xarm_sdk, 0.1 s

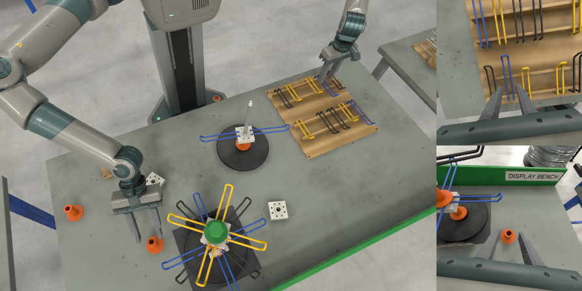R 749 -383 80, 53 -11 -84, -21 -98 0, 52. L 422 476 53, 0 0 -100, 0 -100 0, 38. Base. Camera 975 -267 944, -43 20 -88, 40 92 1
right.set_servo_cartesian([749.1, -383.2, 80.4, -179.9, -32.9, -12.1])
right.set_gripper_position(345)
left.set_servo_cartesian([421.5, 475.8, 52.6, 179.9, -0.2, -0.1])
left.set_gripper_position(252)
base.move(0.0, 0.0, 0.0)

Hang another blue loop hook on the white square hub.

right.set_servo_cartesian([749.0, -383.2, 80.5, -179.9, -32.9, -12.1])
left.set_servo_cartesian([422.3, 474.6, 39.7, 179.9, -0.2, -0.1])
